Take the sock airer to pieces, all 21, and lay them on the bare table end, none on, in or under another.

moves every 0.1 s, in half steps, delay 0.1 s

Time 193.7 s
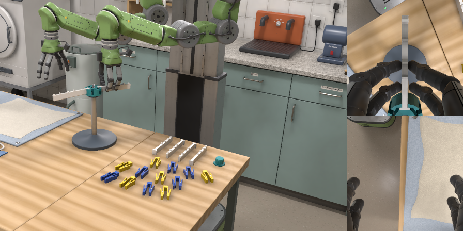C522 R376645710500600500459500409126t518426647i518574647m482574647r482426647e448602730 L447634637500600500554500416006t519510647i518488647m482489647r482513646e515588670

L503492500503500497500t500500499i500500499m500500499r500495500
L503482500505500494500t500496498i500505498m500504498r500497499
L501466498506500492500t500490496i500513495m500512495r500490495
L503454500504500493500t500486494i500520491m500519491r500484491
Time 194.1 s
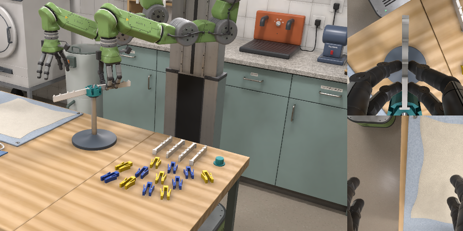C522 R376645710500600500459500409126t518426647i518574647m482574647r482426647e448602730 L447632637503600502554500416005t518509647i518489647m482489647r482510647e514586669

L502444501t500485493i500521490m500521490r500482490
Re498502499 L503446503r500482491e494450498
L503464503
hold
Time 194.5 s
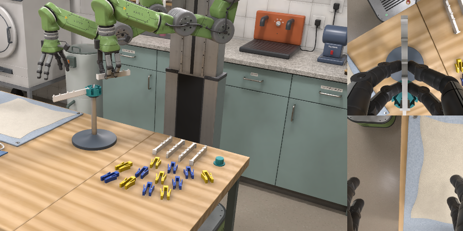C522 R376645710500600500459500409126t518426647i518574647m482574647r482426647e448602730 L447621637506600503554500416002t518508646i518490646m482491646r482509646e512576668

hold
L503498500
L507500501502498501500t500487494i500520491m500519491r500483492
L530510501502492501500i500518492m500517492r500485493
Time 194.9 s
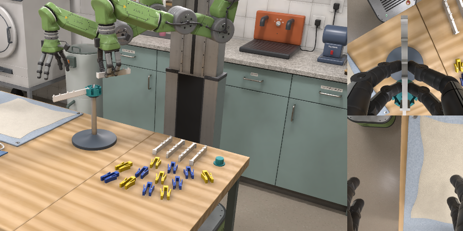C522 R376645710500600500459500409126t518426647i518574647m482574647r482426647e448602730 L447620637506600504554500416002t518508646i518490646m482491646r482509646e512575668

L557526500500488500500t500488495i500517493m500516493r500486494
L576544495500482500500t500489495i500516493m500515493
Re498498499 L584558489501478498500r500487494e560556512
Re498496499 L578568484501476498500m500514494e552562509
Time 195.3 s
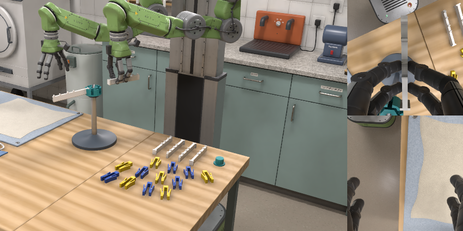C522 R376645710500600500459500409126t518426647i518574647m482574647r482426647e448602730 L461629636505600505565501424003t519508647i518490647m482491646r482510646e524583671

L567578477501476498500i500515493
L558582473498478499500t500490495
L552586470498478499500t500490496r500488495
L549588468500478500500
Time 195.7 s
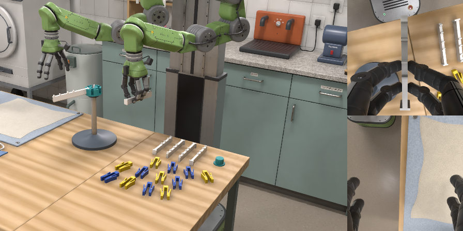C522 R376645710501600500459500409126t518426647i518574647m482574647r482426647e448602730 L474647630504600506577500436003t519508647i518490647m482491646r482510646e533595673

L548588467500478500500
L548588467498478499500
L544588469497480500500
L535590477499486502500
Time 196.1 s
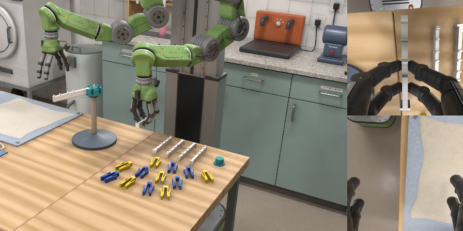C522 R376645710500600500459500409126t518426647i518574647m482574647r482426647e448602730 L484666623504600507586500449003t519509647i518490647m482491646r482510646e537603672

L523588485499490502500
L511570493
L504546498
L502522501
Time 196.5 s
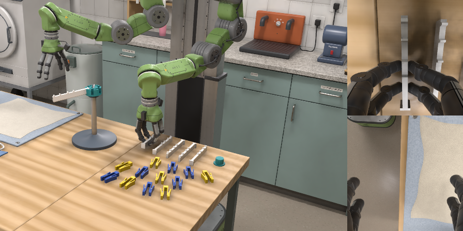C522 R376645710500600500459500409126t518426647i518574647m482574647r482426647e448602730 L486680621504600507588500453003t519509647i518490647m482491646r482510646e538608672

L502506501
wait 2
Lt500492497i500511496m500510496r500491496
L502498501t500497499i500504499m500503499r500497499
Lt500501500i500499500m500499500r500501500
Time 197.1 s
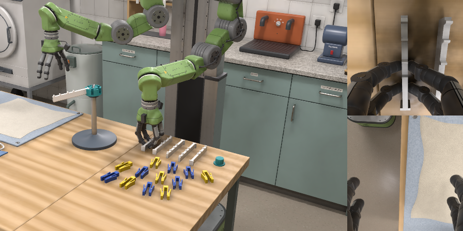C522 R376645710500600500459500409126t518426647i518574647m482574647r482426647e448602730 L486682621503600506588500453003t519509647i518489647m482491646r482510646e538609672

L502498501t500501500i500499500m500499500r500501500
L502496501t500502500i500498500m500498500r500501500
L502492501t500502500m500498500r500502500
L500476500t500506500i500495500m500495500r500505500
L498456499t500511499i500490499m500489500r500511500
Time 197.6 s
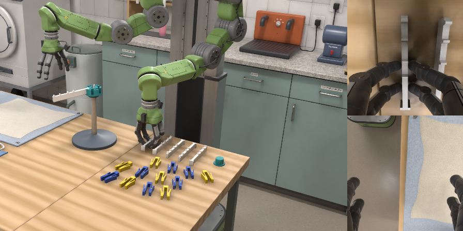C522 R376645710500600500459500409126t518426647i518574647m482574647r482426647e448602730 L486681621503600506588500453009t519512647i518487647m482488647r482513646e538608672

L488434496500502500500r500509500
L475418490500506500500
L454414483500510500500i500498500
L441420478500514500500
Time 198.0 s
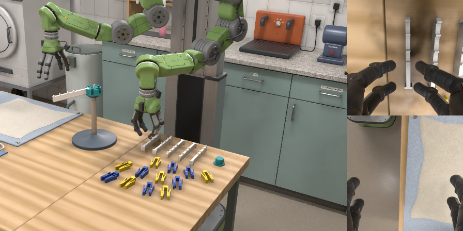C522 R376645710500600500459500409126t518426647i518574647m482574647r482426647e448602730 L483668620503600506587500451028t519522646i518478646m482478647r482522646e536604671

L433424474499514502500
L433424474499514502500
L435424475499514502500
L436424477499514502500
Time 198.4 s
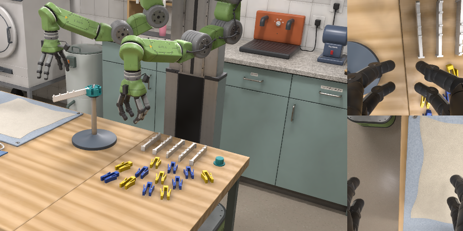C522 R376645710500600500459500409126t518426647i518574647m482574647r482426647e448602730 L467650614503600505581500441029t519522646i518478646m482477647r482523647e522592661

L432424478497516503500
L430426482497516503500
L427430485497516503500
L422434491497518503500
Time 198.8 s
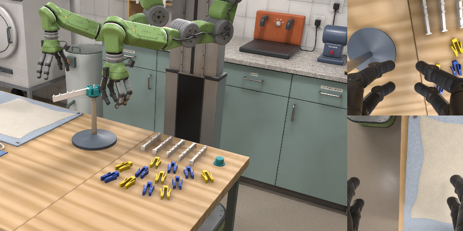C522 R376645710500600500459500409126t518426647i518574647m482574647r482426647e448602730 L454636609503600503575500434029t519522646i518478646m482477647r482523647e513583655

L416444499497518503500
L412454510497518503500
L410470525497520503500
L413486537496520505500
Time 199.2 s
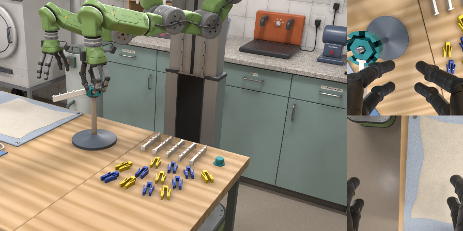C522 R376645710500600500459500409126t518426647i518574647m482574647r482426647e448602731 L436625609502600502565500424029t519522646i518478646m482477647r482523647e498570651

L429504543496516505500
L449514541497512503500
L474512525
hold
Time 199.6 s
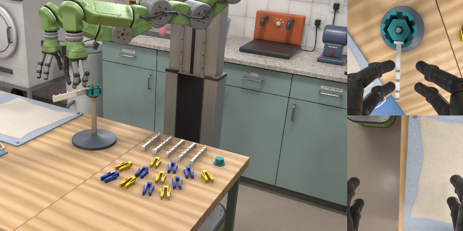C522 R376645710500600500459500409126t518426647i518574647m482574647r482426647e448602731 L419625618501600501555500416029t519522646i518478646m482477647r482523647e487564654

L504500501
L504498501500500503500
hold
hold
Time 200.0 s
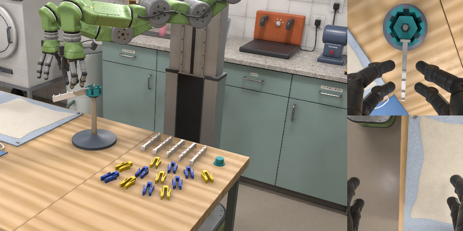C522 R376645710500600500459500409126t518426647i518574647m482574647r482426647e448602731 L418625618500600501555500416029t519522646i518478646m482477647r482523647e487564654

hold
hold
hold
hold
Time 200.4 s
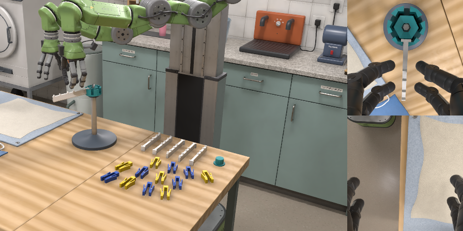C522 R376645710501600500459500409126t518426647i518574647m482574647r482426647e448602731 L418625618500600501555500416029t519522646i518478646m482477647r482523647e487564654

hold
L506522502t500496500i500505500m500505500r500495500
L507546504500502500500
L507546504t500496500i500505500m500505500r500495500
L503528503499502502500t500496500i500505500m500505500r500495500
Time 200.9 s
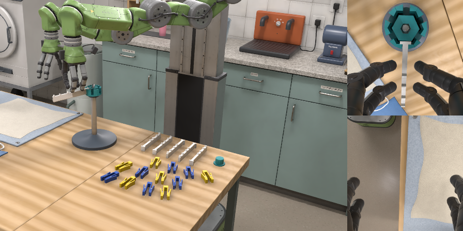C522 R376645710500600500459500409126t518426647i518574647m482574647r482426647e448602731 L419630618500600501554500416023t519519646i518481646m482481647r482519647e487567654

L503514503t500496500i500505500m500505500r500495500
Lt500496500i500505500m500505500r500495500
Lt500496500i500505500m500505500r500495500
L504498501t500496500i500505500m500505500r500495500
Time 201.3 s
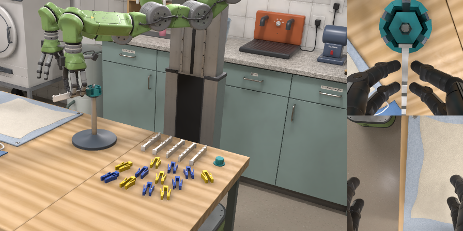C522 R376645710500600500459500409126t518426647i518574647m482574647r482426647e448602731 L419634618500600500554500416011t519514646i518487647m482487647r482513647e488570654

Lt500496500i500505500m500505500r500495500
Lt500496500i500501500m500503500r500499500
L504492501496500505500t500499500i500503499m500503499r500497499
L506482502494500511500t500495497i500510495m500510495r500490495
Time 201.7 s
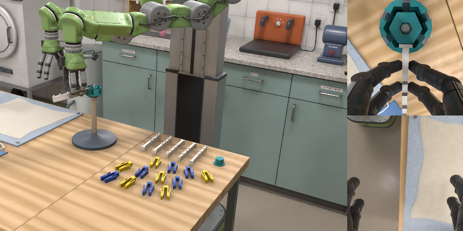C522 R376645710500600500459500409126t518426647i518574647m482574647r482426647e448602731 L419634618500600500554500416006t519510647i518489647m482489648r482511647e488571655

L507466504493500512500t500490495i500518492m500517492r500482492
L506452502495500509500t500487494i500521490m500521490r500479490
L504444501496500505500m500520490
L504446501i500519491
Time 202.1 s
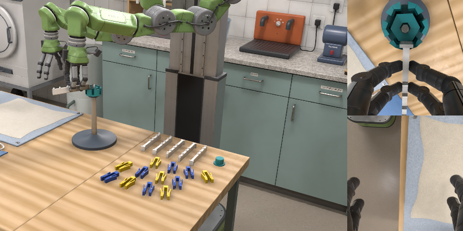C522 R376645710501600500459500409126t518426647i518574647m482574647r482426647e448602731 L419628618492600496554500416003t519510646i518491646m482491646r482510646e492574657

L503464503
hold
hold
hold
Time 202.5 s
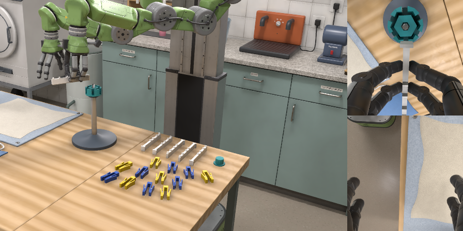C522 R376645710501600500459500409126t518426647i518574647m482574647r482426647e448602731 L419620618492600495554500416003t519510646i518491646m482491646r482510646e492570657

L533490504500496500500t500488494i500518491m500518491r500481491e520516504
L565484506500490500500t500489495i500516492m500517492r500483492e541530510
Re497504500 L589488508500486500500t500490495i500515493m500516492r500484492
L601496512501482498500t500491496m500515493r500484493
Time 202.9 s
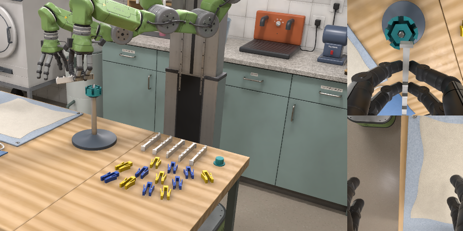C522 R376645710501600500459500409126t518426647i518574647m482574647r482426647e448602731 L425619619492600494557500418003t519510646i518491646m482491646r482510646e497574658

L605512516501480498500i500514494r500485493
L601528518501480498500i500513494m500514493
L592548520503480497500m500514494r500486494
L582562520503480497500t500492496
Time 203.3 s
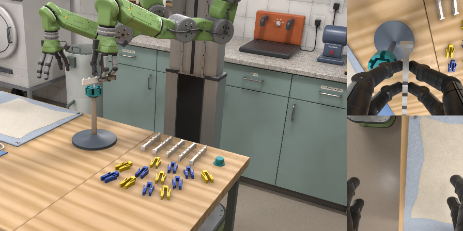C522 R376645710500600500459500409126t518426647i518574647m482574647r482426647e448602730 L446621622492599493567500426003t519510646i518491646m482491646r482510646e514583664

L572574520501482498500
L565582522501482498500
L556588523501482498500
L552590522501484498500
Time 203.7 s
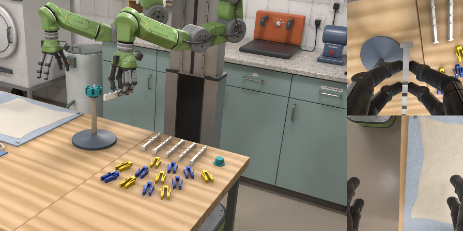C522 R376645710501600500459500409126t518426647i518574647m482574647r482426647e448602730 L462639626494600493578501437003t519510646i518491646m482491647r482510647e530596673

L549592522501486498500
L546590522500484500500
L546592522498484499500
L545592521500486500500
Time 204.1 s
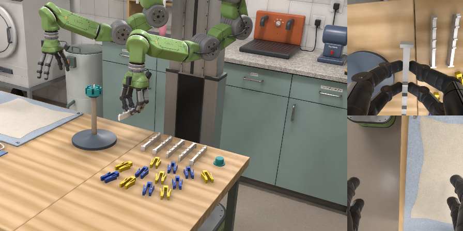C522 R376645710501600500459500409126t518426647i518574647m482574647r482426647e448602730 L472658631495600493585500447003t519510646i518491646m482491647r482510647e540604679

L534592515500490500500
L524588509499492502500
L512568504
L505546504
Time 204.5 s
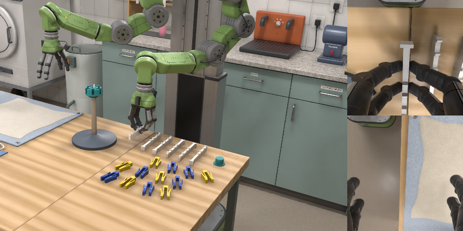C522 R376645710500600500459500409126t518426647i518574647m482574647r482426647e448602730 L478676633496600492588500453003t519510646i518491646m482491647r482510647e544609682

Re500498500 L502522501i500512495m500513494e502514501
hold
hold
hold
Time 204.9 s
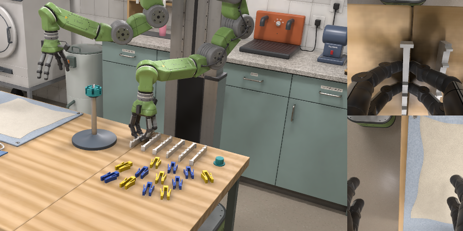C522 R376645710501600500459500409126t518426647i518574647m482574647r482426647e448602730 L478682634496600492588500453003t519510646i518491646m482491646r482510646e545612682

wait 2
Lt500496498i500506497m500507497r500493497
Lt500499500i500501500m500501500r500499500
L502498501t500501500i500499500m500499500r500501500
Lt500502500i500499500m500499500r500501500
L502498501t500502500i500498500m500498500r500502500
L503492500t500502500i500497500m500497500r500503500
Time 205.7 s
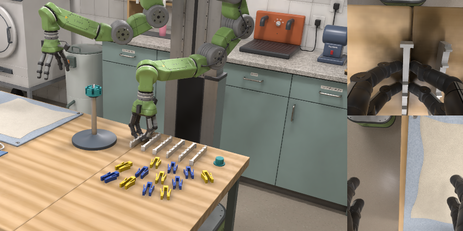C522 R376645710500600500459500409126t518426647i518574647m482574647r482426647e448602730 L478682634496600492588500453008t519513646i518489647m482489647r482512647e545612682

L503476500t500508500i500491500m500491500r500509500
L502458501t500514500i500486500m500486500r500514500
L494434501t500517500i500482500m500483500r500517500
L487416500501500498500t500518500i500481500m500482500r500518500
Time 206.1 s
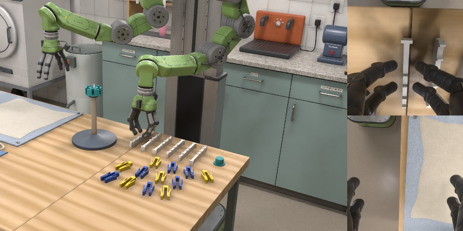C522 R376645710500600500459500409126t518426647i518574647m482574647r482426647e448602730 L478673634495600492588500453035t519527646i518475647m482475647r482525647e545610682

L477406499t500518500i500481500m500481500r500518500
L469404500504500498500t500517500i500482499m500481499r500518499
L462404500t500510500
L460404498504500498500i500493500
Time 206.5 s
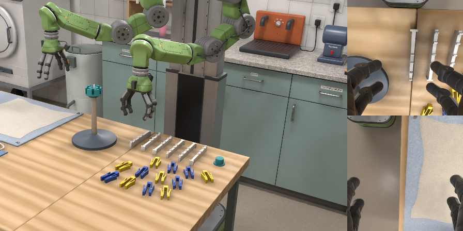C522 R376645710500600500459500409126t518426647i518574647m482574647r482426647e448602730 L473656634496600493588500453075t519546647i518456647m482456647r482544647e541604680

L460404498m500497500r500503500
L460406498503500497500t500501500
L454410499504500498500
L448414497504500498500
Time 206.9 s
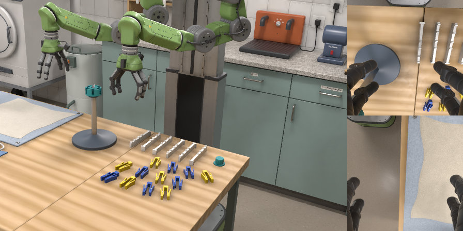C522 R376645710500600500459500409126t518426647i518574647m482574647r482426647e448602730 L462634633498600495589500453082t519549647i518451647m482451646r482549646e528590674

L439422492504498498500
L429434489504498498500
L417460484504500498500
L411486482503500500500
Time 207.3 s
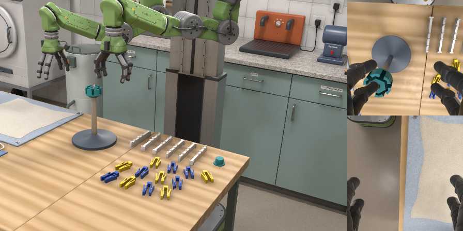C522 R376645710500600500459500409126t518426647i518574647m482574647r482426647e448602730 L446620631500600499589499454082t519549647i518451647m482451646r482549646e512577667

L424508482502500501500
L443520485502500501500
L472518493
L494508498499500504500
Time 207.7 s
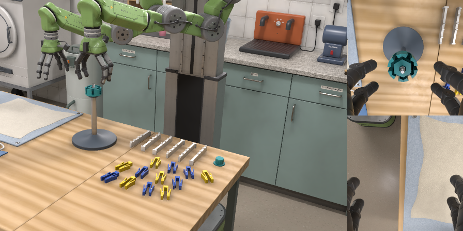C522 R376645710500600500459500409126t518426647i518574647m482574647r482426647e448602730 L433623628502600501589499454082t519549647i518451647m482451646r482549646e502573662

hold
hold
hold
hold
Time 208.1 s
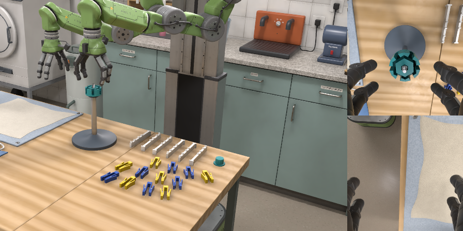C522 R376645710500600500459500409126t518426647i518574647m482574647r482426647e448602731 L433623628500600500589500454082t519549647i518451647m482451646r482549646e501574662

hold
L501500498
L503500500
hold
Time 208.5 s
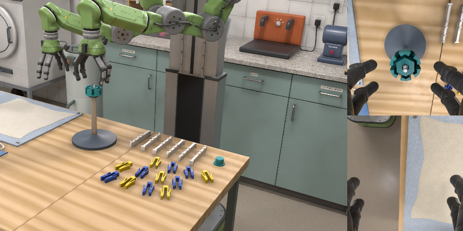C522 R376645710501600500459500409126t518426647i518574647m482574647r482426647e448602730 L433624627500600500589500454082t519549647i518451647m482451646r482549646e501574662

hold
L505526504t500494500i500505500m500506500r500494500
L505550504t500488500i500511500m500512500r500488500
L505550504t500489500i500512500m500512500r500488500
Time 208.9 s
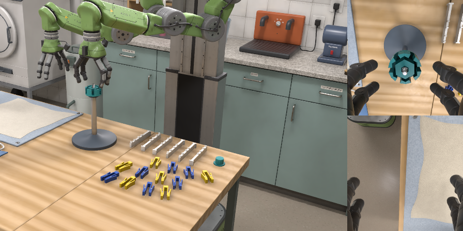C522 R376645710500600500459500409126t518426647i518574647m482574647r482426647e448602730 L433628628500600500589500454076t519545647i518454647m482454646r482546646e501575662

L503534503t500491500i500512500m500512500r500488500
L503518503t500489500i500512500m500512500r500488500
Lt500498500i500503500m500503500r500497500
Lt500493499i500510498m500510498r500491498
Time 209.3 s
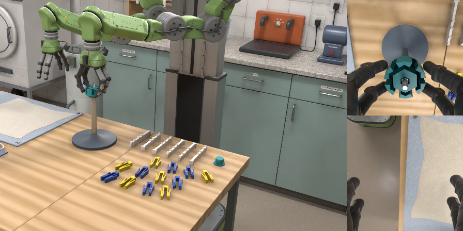C522 R376645710500600500459500409126t518426647i518574647m482574647r482426647e448602730 L433634628500600500589500454048t519532647i518468647m482469647r482531647e502580663

Lt500489497i500517496m500516496r500484496
Lt500486496i500521494m500521494r500479494
Li500519495m500519495
L503488500r500481495
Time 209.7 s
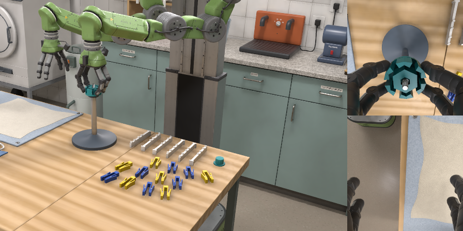C522 R376645710500600500459500409126t518426647i518574647m482574647r482426647e448602730 L433634628500600500589500454043t519529646i518471646m482471646r482529646e502580663

L503478500
Re498498499 L504462501e494490498
L504452501
L503448500
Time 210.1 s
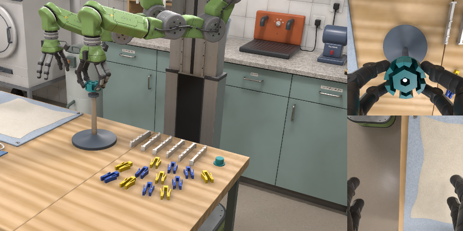C522 R376645710500600500459500409126t518426647i518574647m482574647r482426647e448602731 L433628628500600500589500454042t519529646i518471646m482471646r482529646e502578662

L502450501
L503468503
hold
hold
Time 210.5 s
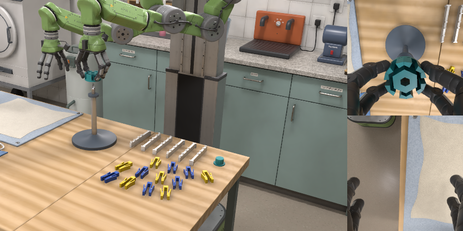C522 R376645710500600500459500409126t518426647i518574647m482574647r482426647e448602730 L433620628500600500589500454042t519529646i518471646m482471646r482529646e501573662

hold
hold
hold
L506498502
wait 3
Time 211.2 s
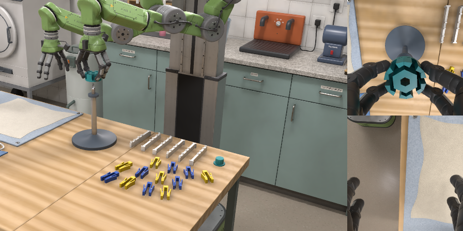C522 R376645710500600500459500409126t518426647i518574647m482574647r482426647e448602731 L433620628500600500589500454042t519529646i518471646m482471646r482529646e501573662

L529488480t500490498i500516496m500517496r500483496
L555482457i500515496m500515496r500485496
L574498444t499491498i500514496
L582522440i500513497m500513497r500486497
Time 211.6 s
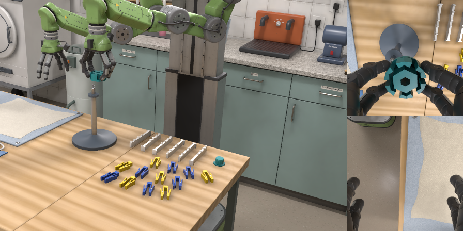C522 R376645710501600500459500409126t518426647i518574647m482574647r482426647e448602730 L440618622500600500589500454043t519530646i518471646m482471646r482529646e505573661

L577552447t499492498r500487497
L565576458i500512497
L552594468
L543602476498502499500m500512497
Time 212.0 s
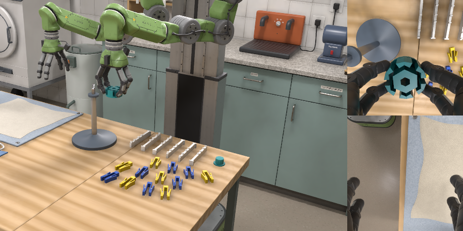C522 R376645710500600500459500409126t518426647i518574647m482574647r482426647e448602730 L455631611500600501589501454043t518530646i518471646m482471646r482529646e514582658

L536604481
L535604482t500492498
L534606484i500511497r500488497
L534606484
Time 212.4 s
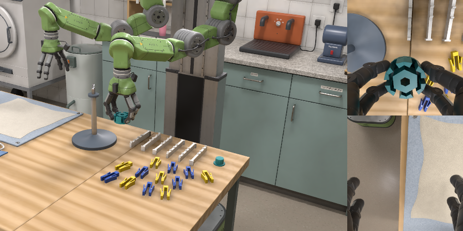C522 R376645710500600500459500409126t518426647i518574647m482574647r482426647e448602731 L463657606501600501589500454043t519530646i518471646m482471646r482529646e520597658

L527606489
L519600492
L511580496
L504554498
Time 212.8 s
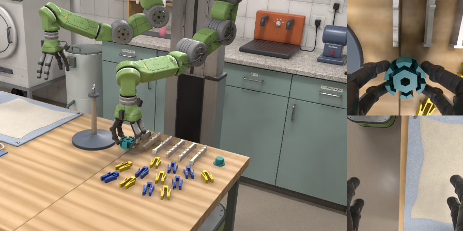C522 R376645710500600500459500409126t518426647i518574647m482574647r482426647e448602731 L468678604501600501589500454043t519530646i518471646m482471646r482529646e522604657

L502526501
L500508503
hold
hold
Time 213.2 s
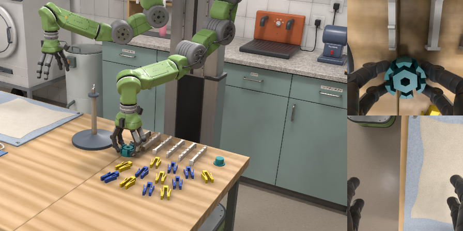C522 R376645710500600500459500409126t518426647i518574647m482574647r482426647e448602731 L468682604500600500589500454043t519530646i518471646m482471646r482529646e522605657

hold
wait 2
L500498500
hold
hold
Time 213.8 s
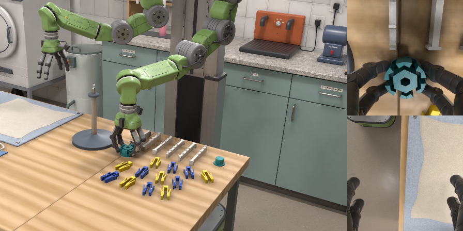C522 R376645710500600500459500409126t518426647i518574647m482574647r482426647e448602730 L467682604500600500589500454043t519530646i518471646m482471646r482529646e522605657

hold
Lt500496499i500506499m500506499r500494499
L503496503t500500501i500501500m500501500r500499500
Lt500501500i500499500m500499500r500501500
L503496500t500501500i500498500m500498500r500501500
L503496500t500502500i500498500m500498500r500502500
L503492500t500503500i500498500m500497500r500502500
